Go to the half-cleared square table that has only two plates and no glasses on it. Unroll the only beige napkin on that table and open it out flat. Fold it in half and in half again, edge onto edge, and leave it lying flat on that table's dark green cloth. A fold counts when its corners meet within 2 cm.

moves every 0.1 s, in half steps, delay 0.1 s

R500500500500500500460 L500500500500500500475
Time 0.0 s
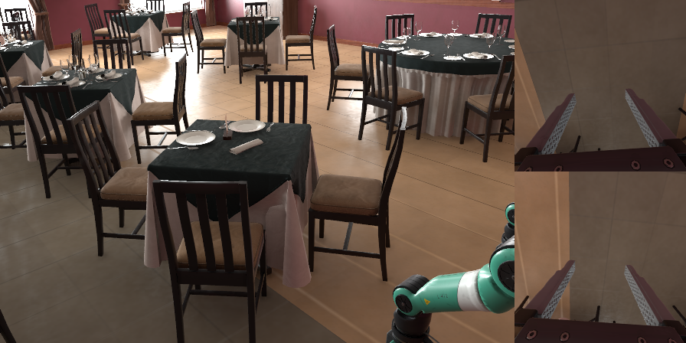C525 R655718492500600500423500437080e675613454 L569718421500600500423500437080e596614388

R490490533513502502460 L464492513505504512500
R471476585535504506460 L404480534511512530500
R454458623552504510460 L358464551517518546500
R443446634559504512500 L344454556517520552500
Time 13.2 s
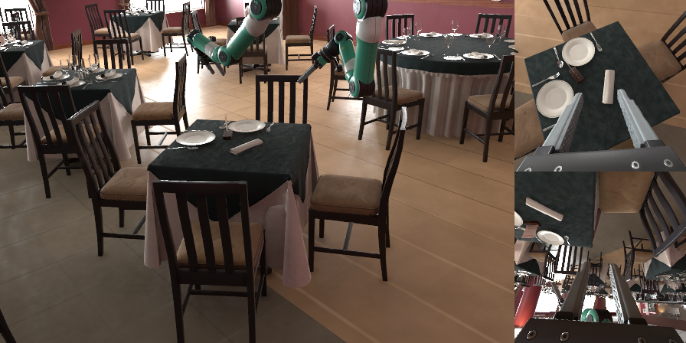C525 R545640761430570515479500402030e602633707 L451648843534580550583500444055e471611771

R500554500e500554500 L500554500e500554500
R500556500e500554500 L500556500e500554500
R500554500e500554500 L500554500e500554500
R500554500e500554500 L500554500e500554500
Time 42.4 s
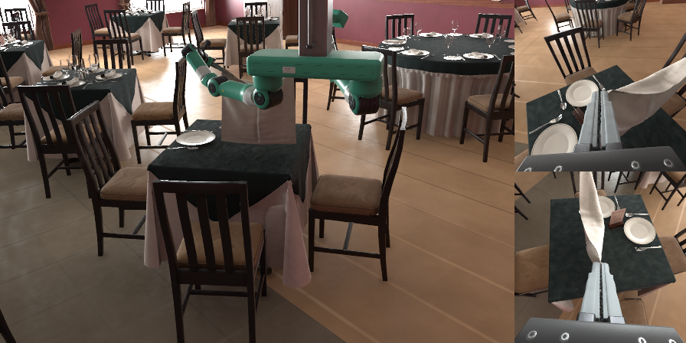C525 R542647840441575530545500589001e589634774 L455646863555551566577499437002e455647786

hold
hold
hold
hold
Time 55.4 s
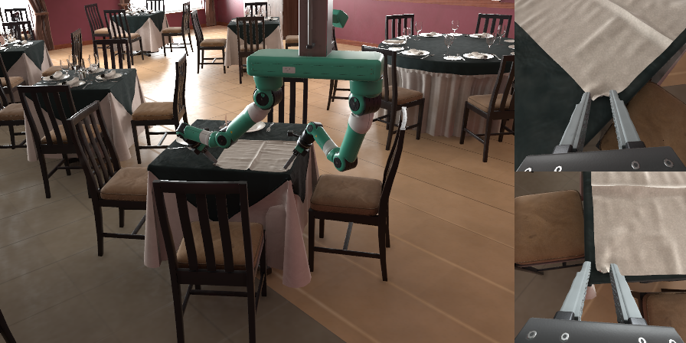C525 R530750784449583520536500593030e591717722 L440750809548580536560500420030e462700758

hold
hold
R501500510500498500495 L509500498499484501495
R503500519500498500490 L517502495499470501490
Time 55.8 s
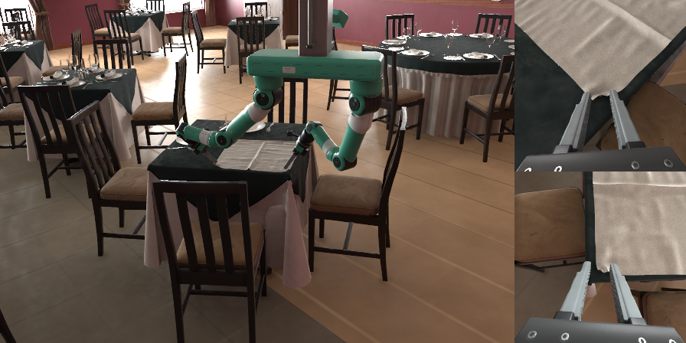C525 R531750783449584520536500593030e591717723 L440750808548580536559500420030e462699758

R504500526 L529502493497458503500
R505500527500498500493 L533502492497454503495
R502500530 L532502493496454501500
R504500531500498500495 L530502492496454501495
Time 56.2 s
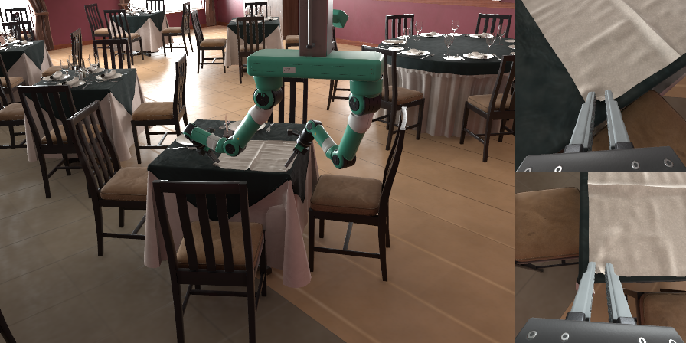C525 R531751787449584519534500594015e590716725 L444750807537581544576500435014e471708753

R504502531500498500500 L529502493496454501500
R504502529 L530504492496454501500
R504508526500498500500 L529510493496458501500
R503516521 L524516494496464501500
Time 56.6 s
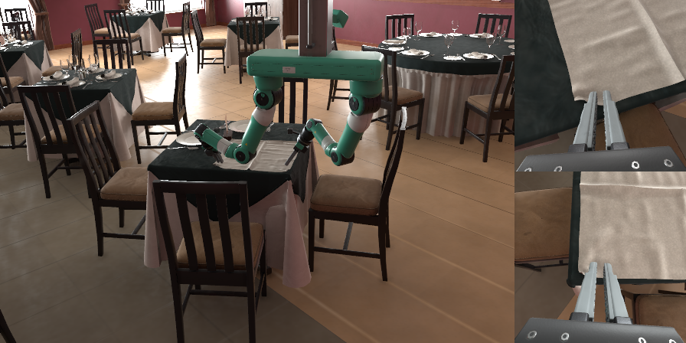C525 R532751792449584518533500594010e589714729 L449751806524583550591500458009e482715748

R502528514500498500500 L516526497
R500534508501498499503 L506532498500488500503
R500526503 L501526499500496500503
L500516500500498500503
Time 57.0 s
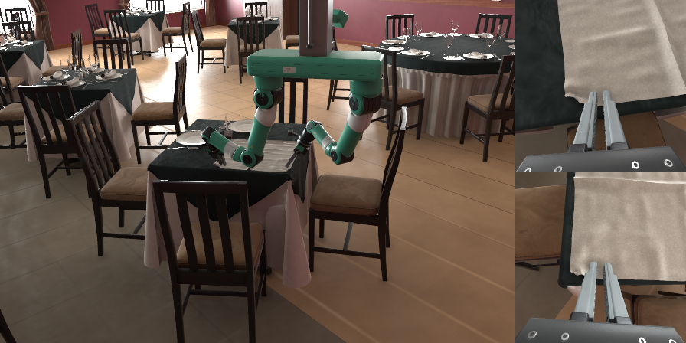C525 R532755795449584517532500595011e589714731 L452755805517584552595499470009e490718744

R500504500500500500495 L500506500500500500497
R500502500
hold
R500500500
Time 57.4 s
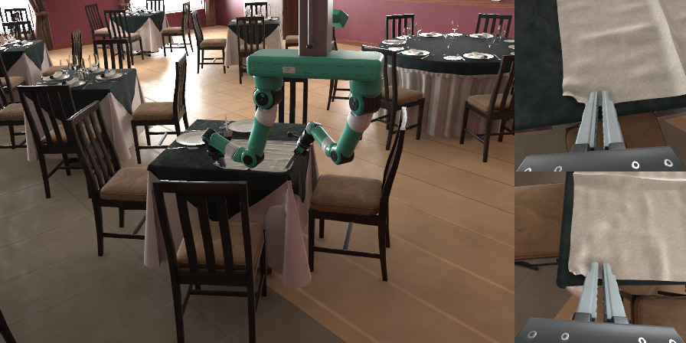C525 R532756795449584517532500595006e589714731 L452756805517584552596499470006e491719744

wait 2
R500500500
L500502500
R500502500
hold
R499502496500500500509 L497502500500500500510
R496502490 L490502504
R495502486500500500518 L486502505500500500521
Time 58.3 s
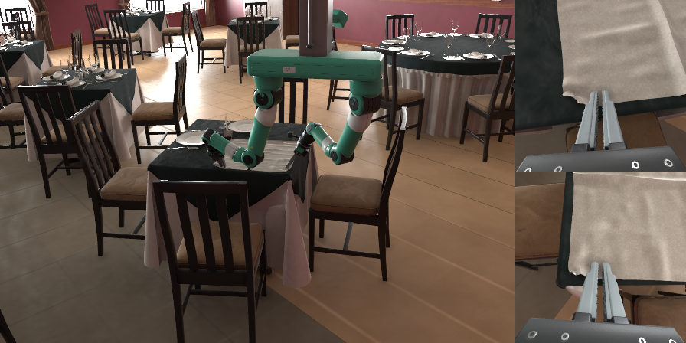C525 R532757795449584517532500595006e589714731 L451757805517584552596499470006e491719744

R494502484 L483504505
R495502486500500500512 L483504505500500500510
R497502487 L484504503
R497502487500500500509 L484504503499500501510
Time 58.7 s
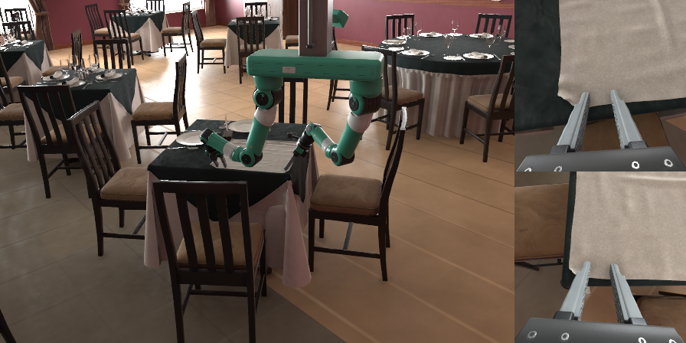C525 R531757793449584518532500595033e590715729 L449757806517584552595499470036e489718745

R495502486 L484504503
R497502484500500500509 L484504503499500501511
R497502484 L484504503
R498504486500500500509 L486502502500500500511
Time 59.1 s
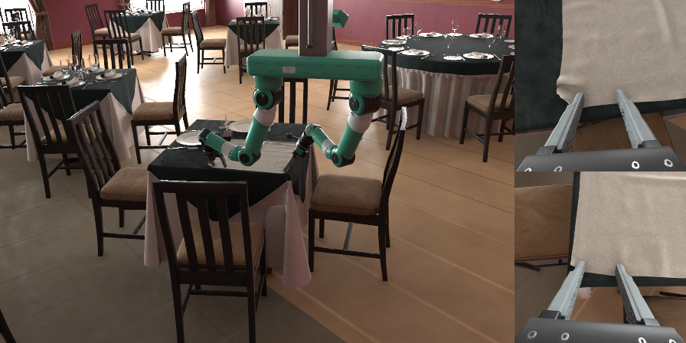C525 R530757791448584518532500595051e590715727 L447757807517584552595500470056e487717746

R498502489 L489504502
R499502493
L496504501
hold
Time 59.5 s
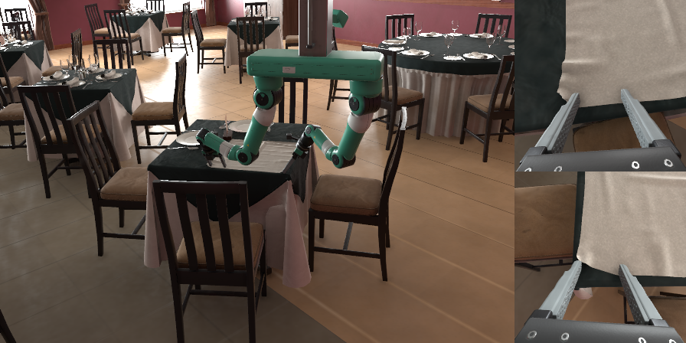C525 R530757789448584518532499595060e590716726 L445757808517584552595500470066e485716747

hold
hold
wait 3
R500486497499500499503 L497486500499496499497
R498470494499500499491 L493472501499492499490
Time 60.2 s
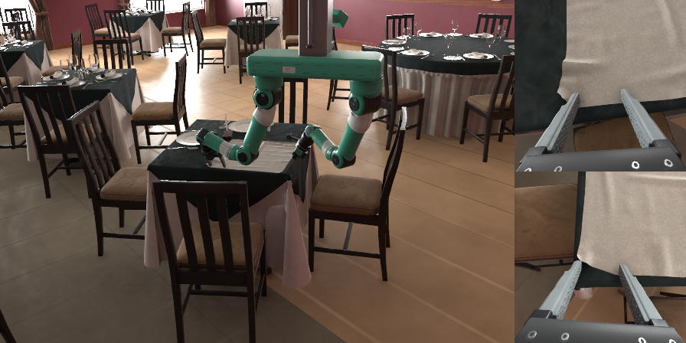C525 R530757789448584518532499595060e590716726 L444757808517584552595500470066e485716747

R492464491 L481466506500482500500
R487472488500498500481 L471474510499470501491
R484484485 L464484511499462501500
R483490483500496500493 L461492510500458500492
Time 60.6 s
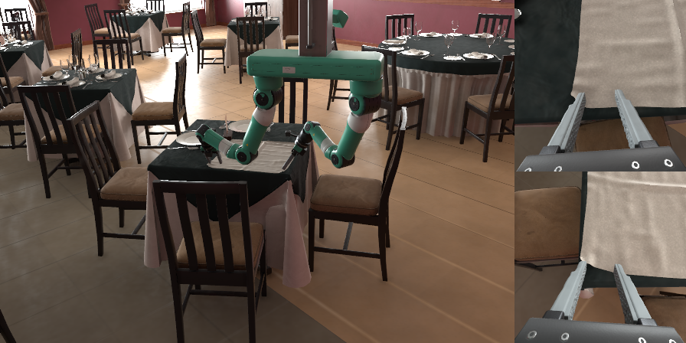C525 R529752787449584518532499595044e589716726 L441752809511584553598500481047e484716747

R484494482 L460494512500458500500
R484496482499496499493 L460496512500458500491
R484498482 L460498512500458500500
R485500484 L460500512501460501500
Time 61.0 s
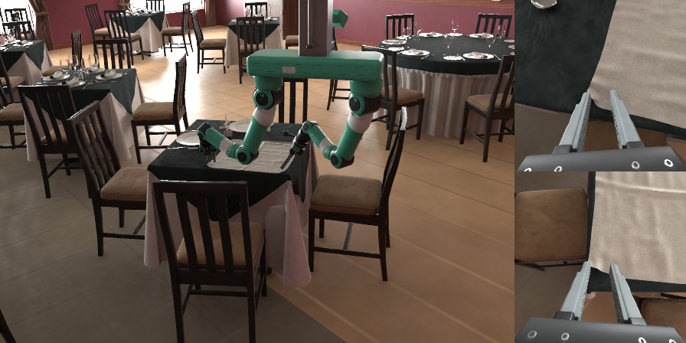C525 R526751784449584517530500595030e588716726 L434751811498584554600499505030e484716748

R489500488 L471500510501470501500
hold
L496500501
hold
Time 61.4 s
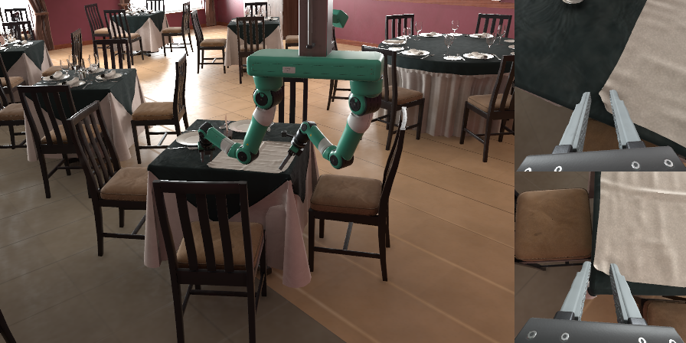C525 R524751782449584516530500596030e588716725 L430751812489584553598500521030e485716749

hold
R493510495500498500500 L500510500
R486522491 L497520500499500499500
R481532488501496501500 L496530501499498499500
R481532488503496500500 L494530502
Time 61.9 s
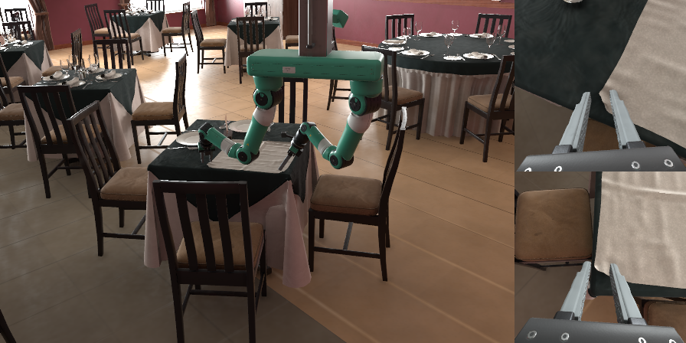C525 R523752782449584516529500596030e587716724 L430752812489584553598500521030e485716748

R486524491 L497522503
hold
hold
hold
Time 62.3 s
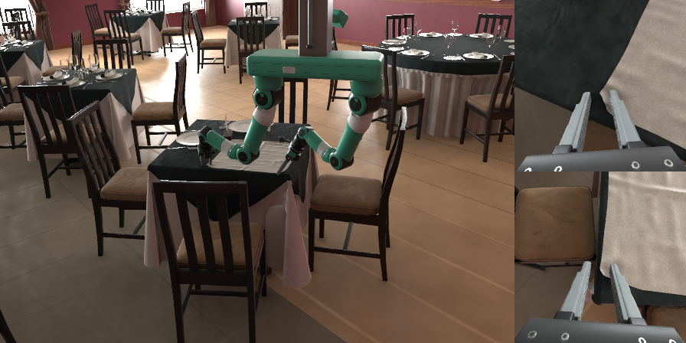C525 R521756780449584516527499596030e587716723 L429756812489584553598499522030e485716748

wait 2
R500502500 L500502500
L500504500
hold
L500504500
hold
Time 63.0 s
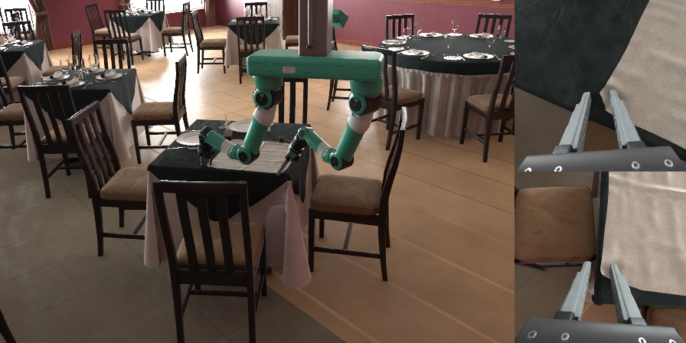C525 R521757780449584516527498596030e587716723 L429757812489584553598499522030e486716748

hold
R501500507500500500490 L507502502500500500490
R503500513500500500480 L513502502500500500480
R505500517 L518502502
R506502516500500500479 L515502502500500500482
R505502512 L513502502
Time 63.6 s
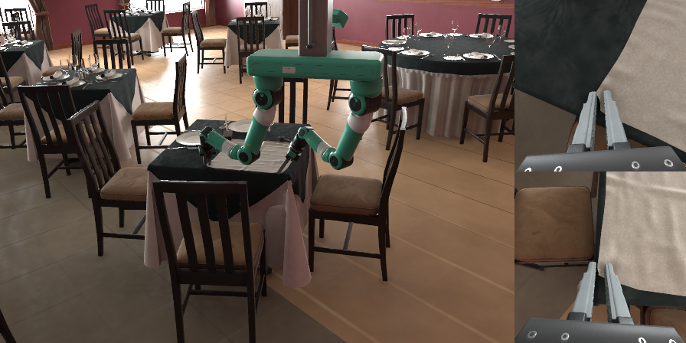C525 R521757782448584516527498596010e587716724 L431757813489584553598499522010e487717748

L510502502
hold
R501500501 L506502500
hold
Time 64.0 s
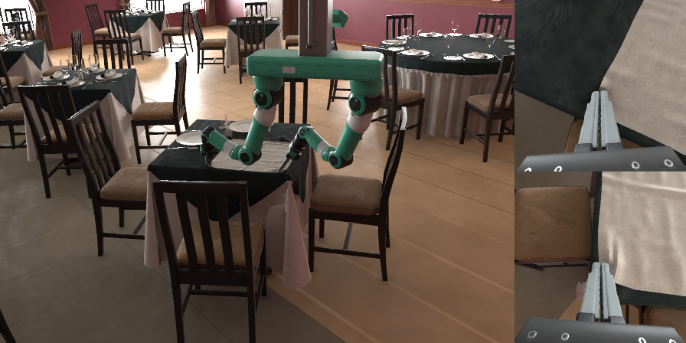C525 R521757783448584516527498596001e587716725 L432757813489584553598499522002e488717748

hold
R500484497500502508500 L498486494500494494500
R498466494500504516500 L491468490502486487500
R496452493500502516500 L485454486504478483500
R494452490 L483452483504472478500
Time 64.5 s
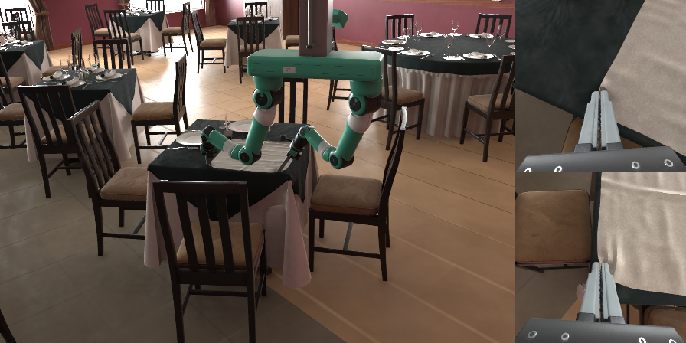C525 R522754783446582517528499596001e588716724 L432755812489584553597497525002e487717748

R492456491500498503500 L485456484504470478500
R494462490 L487462485504468475500
R494468490500496500500 L490468485504468475500
R495474488 L491472487503470476500
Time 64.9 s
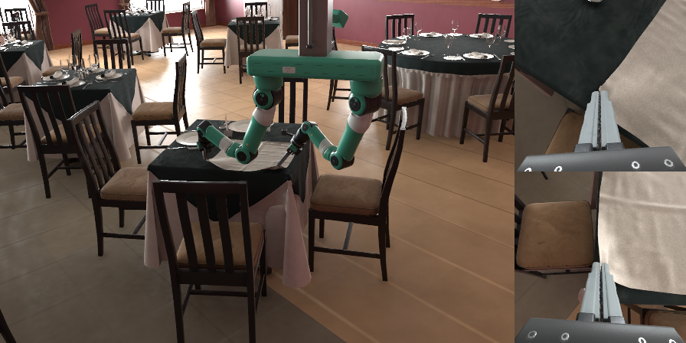C525 R520747781442580517528500596001e588716724 L430747810491584553590484540002e483716748

R496482493 L494482490502478485500
L496490496500488492500
L499498499
hold
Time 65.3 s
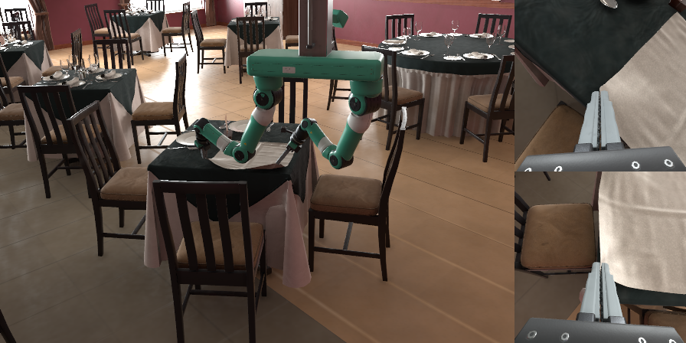C525 R520743780442580516527500596001e587716725 L428744808492584554582474552002e481715748

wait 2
L500500500
R495490486500498500500 L495490486503494497500
R487472461499496501500 L487474461509482492500
R481456439500492503500 L478460439513472488500
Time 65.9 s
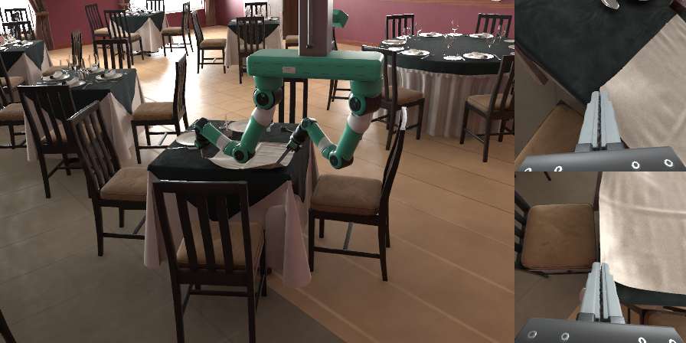C525 R520743779442580516526500596001e587716725 L428743807492584554580473553002e481715748

R477448432500492503500 L474452432516464485500
R480446438500494503500 L477452441518462484500
R482446452501496504500 L479450452518462481500
R485448462500496506500 L482452462518462481500
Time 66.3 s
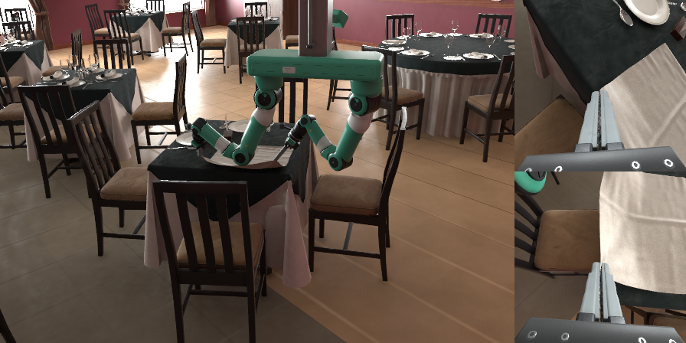C525 R516734769440579514523500597001e586716722 L424735797488579560566461565002e481715743

R488450471500496506500 L486452469520462480500
R491450478500498506500 L489454478518462478500
R494450484501498507500 L491454484518462478500
R496452490 L492454488518464478500
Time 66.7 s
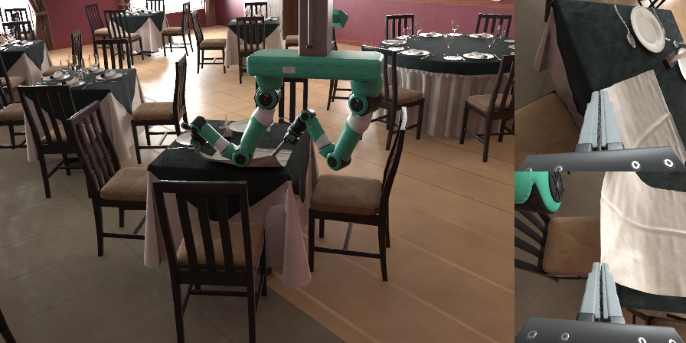C525 R514726764438577513522500598001e584716722 L422727792483574565545447572002e480715740

R498452494501500507500 L496454493518464478500
R500452500501500507500 L499456499520464477500
R501452507502502509500 L498454507520464477500
R503452516504504510500 L499456514523464477500
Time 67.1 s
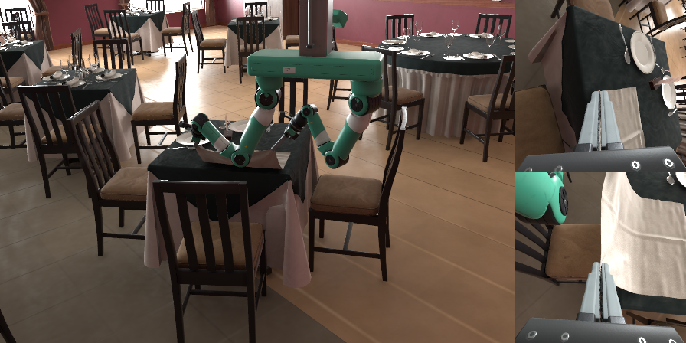C525 R514718763435574514521501598001e582715724 L421720790478570568522435573002e479715739

R504454523502506511500 L501456523521466476500
R507460532501506510500 L504464529520466474500
R509470537501506507500 L504472534517468471500
R510478545 L507480542515468468500
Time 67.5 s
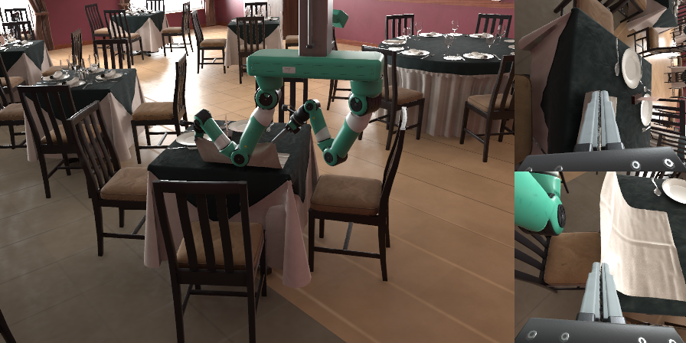C525 R515710767431570517524501597001e581713728 L421713794473565571498426567002e478715740

R512484553501504501500 L510486550510470467500
R516488563500504500500 L515490559506470465500
R521492572500504500500 L519494569501472465500
R520496565 L516496560499478469500
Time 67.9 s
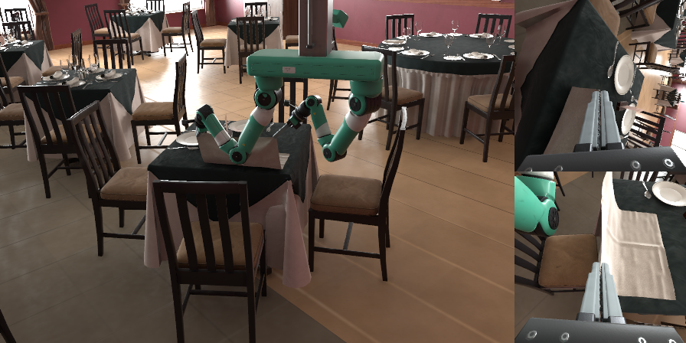C525 R517708776430569518526501596001e581711733 L423711802473566570472425560002e477714744

R513498542 L512498540
hold
hold
hold
